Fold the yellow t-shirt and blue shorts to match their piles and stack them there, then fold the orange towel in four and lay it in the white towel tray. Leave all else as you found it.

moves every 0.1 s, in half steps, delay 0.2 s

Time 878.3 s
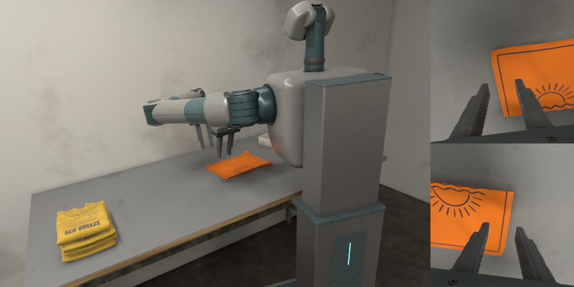C520 R497640578487597522415500448044e580585602 L477640610514597479585500553043e430573548

R506498469500488500500 L491498461498488500500 B502517476
R506498471500488500500 L491498461498488500500 B502516476
R506498471500488500500e498496500 L491498461500488500500 B502516476
R506498471500488500500 L493496461500488500500 B502516477
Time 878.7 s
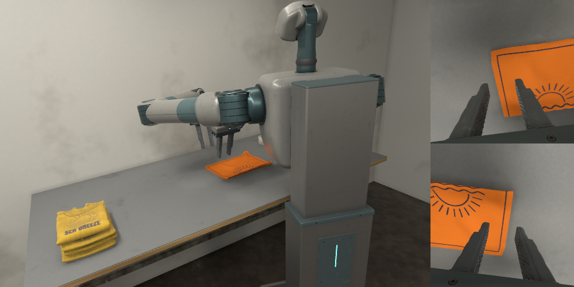C520 R497640578487597522415500448044e581586601 L477640610513597478585500553043e424574552

R504498471500488500500 L491496461500488500500 B502516477
R504498469500488500500 L491498463500488500500 B502516478
R504498473500488500500 L491498465500488500500 B502515479
R504498473500488500500 L493498465500488500500e478494471 B502515479
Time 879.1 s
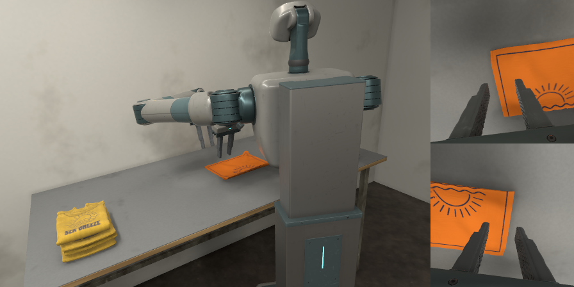C520 R497640578487597522415500448044e582585599 L477640610513597479585500553043e417574556

R504498473500490500500 L493498467498490500500 B501514480
R505498475500490500500 L493498467498490500500 B501513481
R503498475500490500500 L494498469500490500500 B501512482
R505498477500490500500 L494496471500492500500 B502512483
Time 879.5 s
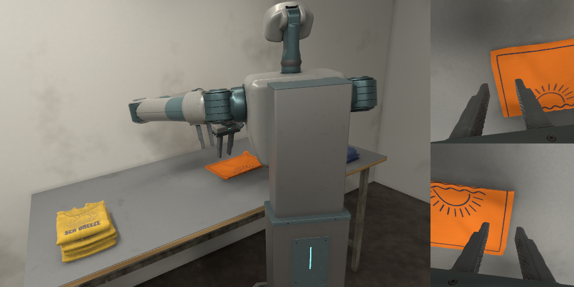C520 R497640578487597522415500448044e582585598 L477640610513597478585500553043e412573561

R503498479500492500500 L494498473500492500500 B502511484
R503500479500492500500 L494498475500492498500 B501511485
R503498481500492500500 L495498476500492500500 B501510486
R503498481 L495496476500494500500 B501508488
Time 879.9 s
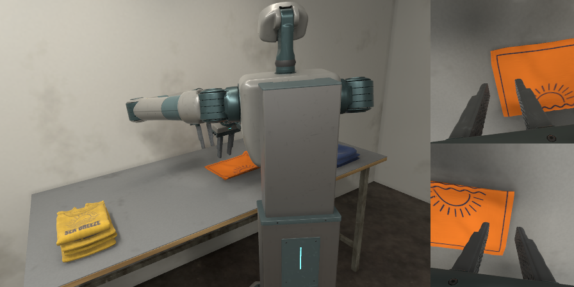C520 R497640578487597522415500447044e583585597 L477640610514597478585500553043e408573564

R502498484500494500500 L497496480500494500500 B501507490
R504498487 L500498482 B500507491
R502498488500496500500 L498498484500496500500 B500506491
R503498490500496500500 L496498486500496500500 B501504493
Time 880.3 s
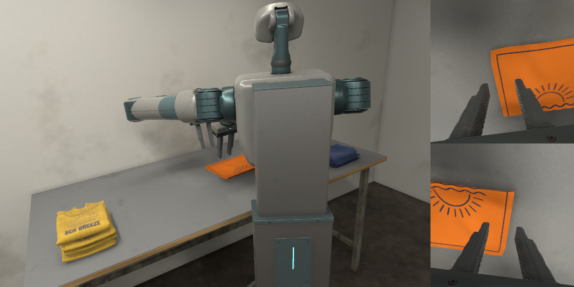C520 R497640578487597522415500447044e583586596 L477640610514597479585500553043e405573567

R503498490 L498498488 B501503495
B500503497
L501498494 B500502498
hold
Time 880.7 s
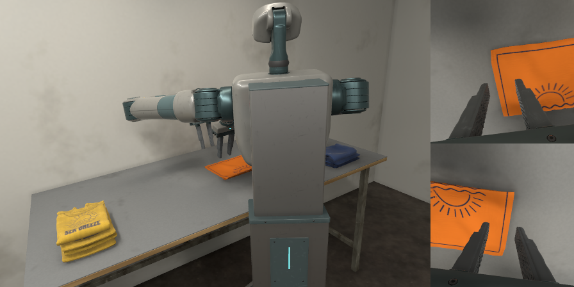C520 R498640578487597522415500447044e583586596 L477640610514597479585500553043e404573568

hold
hold
R502508498498500498500 L502508498502500502500
R499520496495500497500 L500518498506500501500
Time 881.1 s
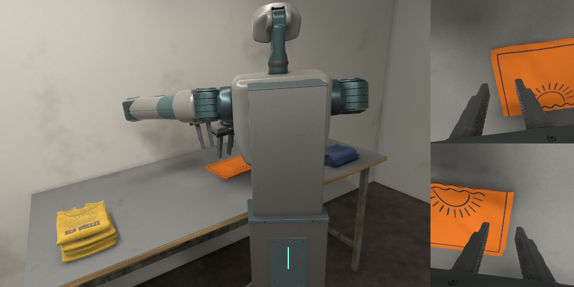C520 R497640578487597522415500447044e583586596 L477640609514597479585500553043e404573568

R499532496493500495500 L499530496508500503500
R497538496493500493500 L497538496511500505500
R497544494491500491500 L497546494513498506500
R497550492488500489500 L497550494515498506500
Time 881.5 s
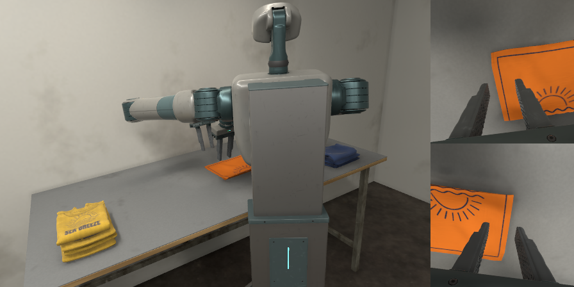C520 R497644577489598519415501447044e583588595 L477644609512598482585499553043e403574567

R499554494488500489500 L497552492515498506500
R499556494488500489500 L499554494515500504500
R499556494488498489500 L499554494515500506500
R497554494489500491500 L499554494515500506500
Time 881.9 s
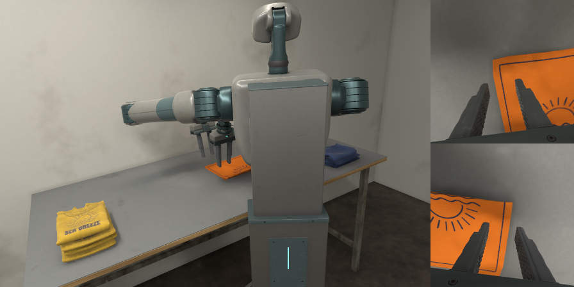C520 R496653577496599512415503447044e580593593 L476653609509599490584497554043e402577564

R497550494491500491500 L499550494515500506500
R499546494491500491500 L497546494513500504500
R499540496491500493500 L497540494512498502500
R499532496493500495500 L499532494510498503500
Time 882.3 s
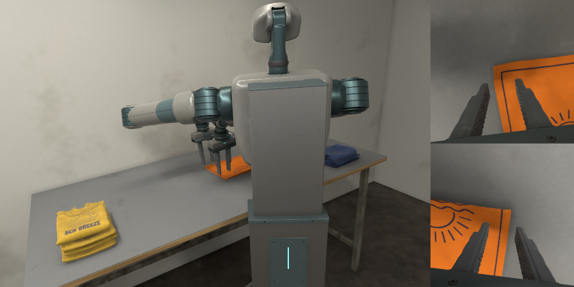C520 R496662576502600506416505447044e577597591 L475663608506600498584496553043e402581563

R499520496495500497500
L501508496
hold
hold
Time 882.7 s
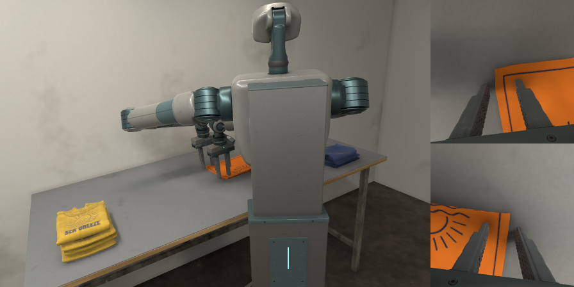C520 R496667576504600502416505446044e576599589 L475667608505600503584494554043e401583561

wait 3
L502498500
L500498500
hold
hold
L502498500
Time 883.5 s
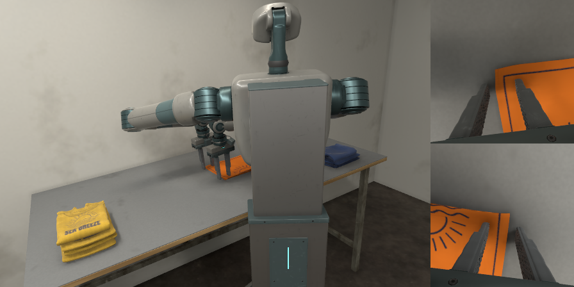C520 R496667576504600502416505446044e576599589 L475667608505600503584494554043e401583561

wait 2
R502504498 L502502498
R502508498 L502506498
R502510498 L502510498
R502508498 L502508498
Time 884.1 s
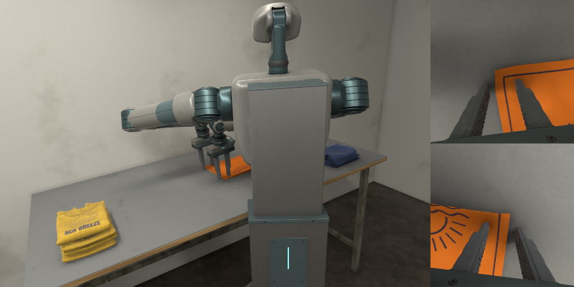C520 R496668576504600502416505446044e576600589 L475668608505600503584494554043e402583561

hold
R502502498
hold
hold
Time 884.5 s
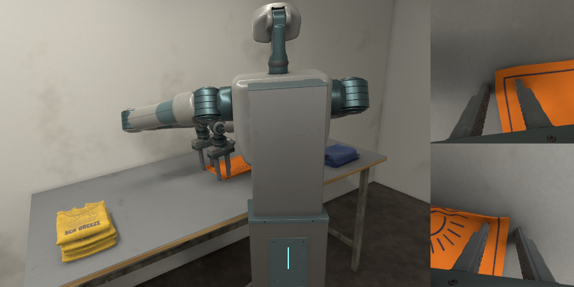C520 R496669576504600503416505446044e576601589 L475669608505600503584494554043e402584561

hold
R504500497502500498500 L502500500502500500500
L502500500502500498500
hold
R504502497502500498500 L502500498502500498500
hold
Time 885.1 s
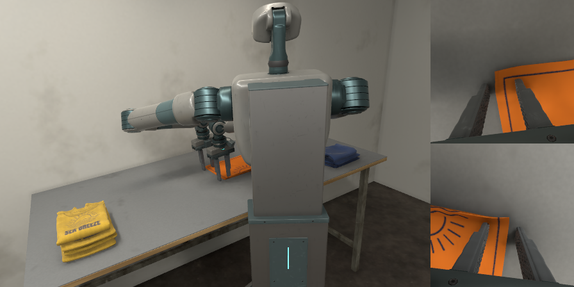C520 R496669576505600503416506446044e576600589 L475669608506600504584493554043e401584561

hold
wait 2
R506502499500498498494 L504500499500500500495
R508502501502498498489 L506500501502500498490
R508502503 L508500503
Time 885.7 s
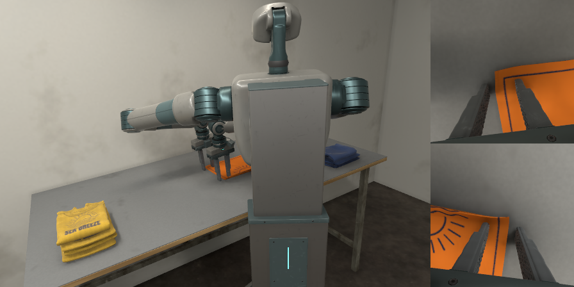C520 R496669576505600504416507447044e575600589 L475669608506600504584493554043e401584561

R511502505502500498494 L508498503502500498494
R513502504501500496500 L511498505502500498500
R511502507501500496494 L511498505502500498493
R513502506503500495500 L511498505503500495500
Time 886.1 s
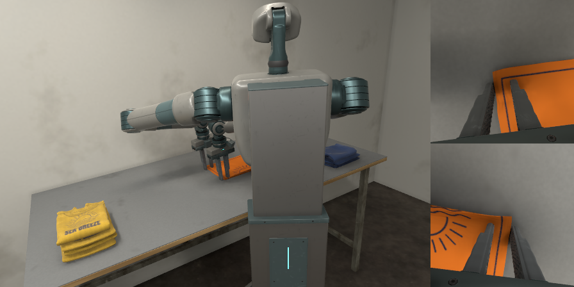C520 R496669576506600504416507446028e576600589 L476669608507600504584492554027e401584561

R511502505503500495493 L508498503503500495494
R513502506 L508498503
R511500505501500496492 L508498503502500498494
R513500504 L509498505
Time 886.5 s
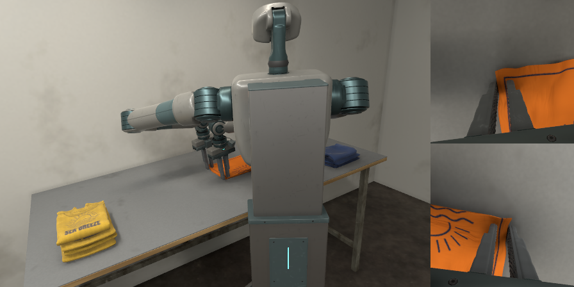C520 R497669577508600505416510446018e575599589 L477669609509599506584489554016e401584561

R513502504502500498493 L509498505502500498496
R511500505 L509498505
R511502505 L508500503
hold
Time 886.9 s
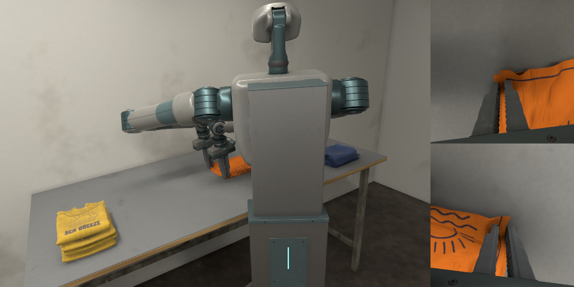C520 R499669577509599506417511446012e576599589 L478669610510599507584488554008e401584561

R508502501502502498496
hold
R506504501500500498495 L504500499
R506504501
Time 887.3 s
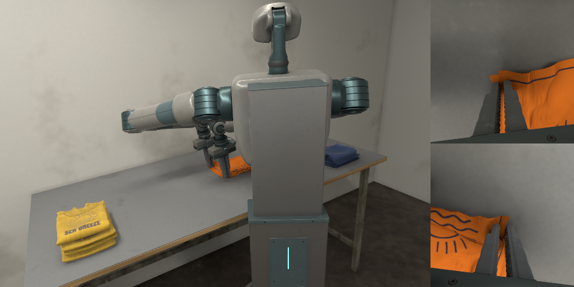C520 R499668578510599506416511446010e576599589 L479669610511599507584488554007e402585561

R506506501500500500500
hold
hold
hold
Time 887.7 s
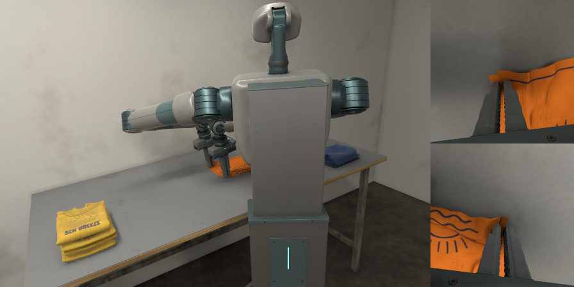C520 R499668578510599506416512446007e576599589 L479669610511599507584488554007e402585561

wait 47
R504498501e498492502 L502494500
R504490501 L502488500
R504484499500500502500 L500482500500500502500
R502478498499500504500 L500476498499500504495
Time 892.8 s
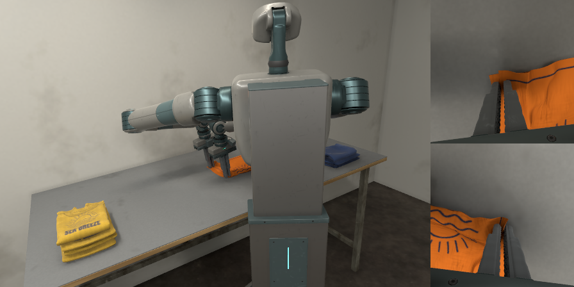C520 R500668578510599506416512447004e576598590 L479668610511599507584488554005e402584561

R499472496497500505500 L497472496497500505500
R497470494497500505500 L499470496497500505500e504484512
R497472494497500505500 L499472496497500505500e506484513
R497476496497500505500 L499474496497500506500
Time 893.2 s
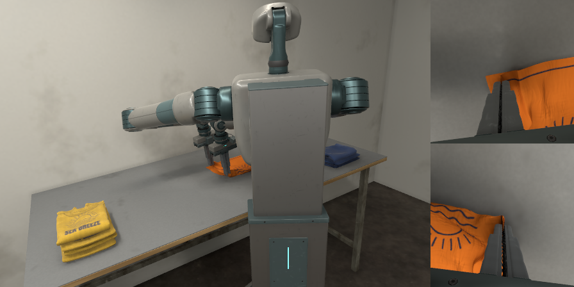C520 R500664578508600505416509447003e578596591 L479664610509599505584490554001e402582562

R500482498 L499482496
hold
hold
hold
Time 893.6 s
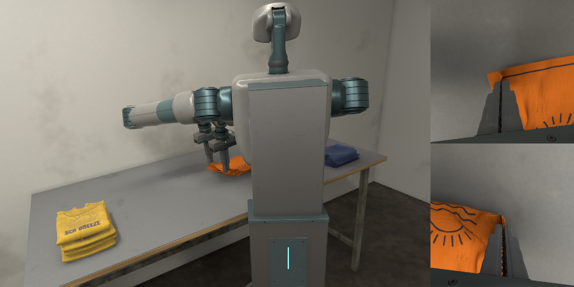C520 R499661578506600503416507446003e578595591 L478661610506600504584493554001e403581564

L502498500
hold
hold
hold
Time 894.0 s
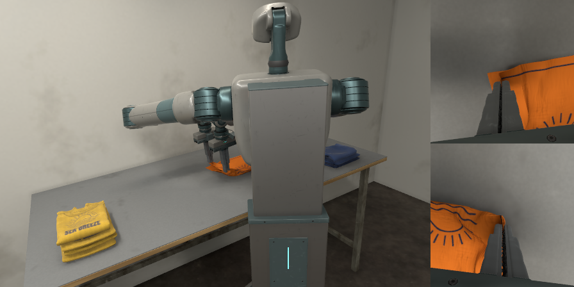C520 R499661578506600503416507446003e578595591 L478661610506600504584493554001e403581564

hold
hold
hold
hold
hold
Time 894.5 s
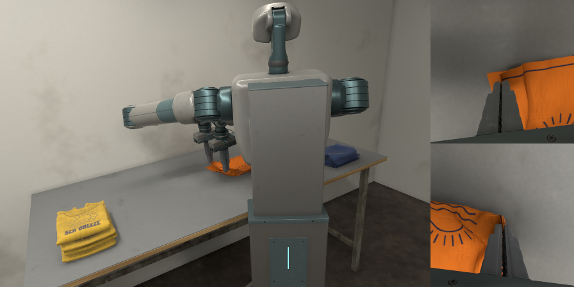C520 R499661578506600503416507446003e578595591 L478661610506600504584493554001e403581564

R499502496 L499502496502500498500
R495506497502500498500 L495508495
R493512493503500495500 L491514493503500495500
R491516493505500495500 L489516493503500495500
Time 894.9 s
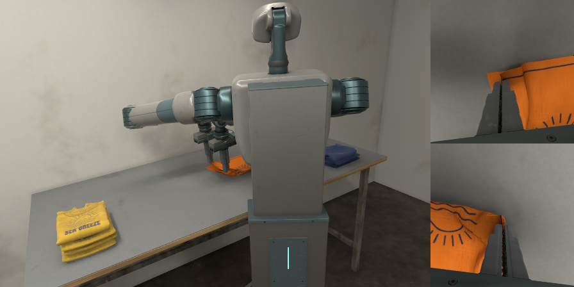C520 R499661578506600503416507446003e578595591 L478661610506600504584492554001e402581563

R489520491505500495500 L489518491503500494500
R489518491503500495500 L489518491503500494500
R491516493503500495500 L491518493503500495500
R493514493503500495500 L491514495504500497515
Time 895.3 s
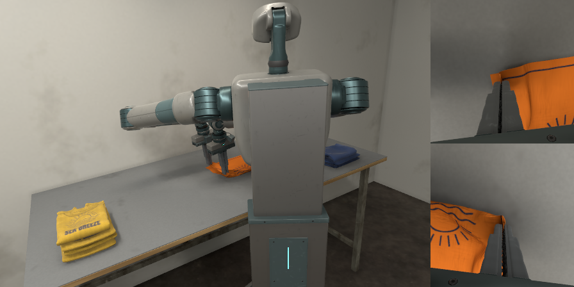C520 R497664577509599506416511447003e574596590 L476664609509599506584489554001e400581559

L494508497502500502513
L497502496499500504516
R502502500 L499496496495500509500
L502492498493500509521
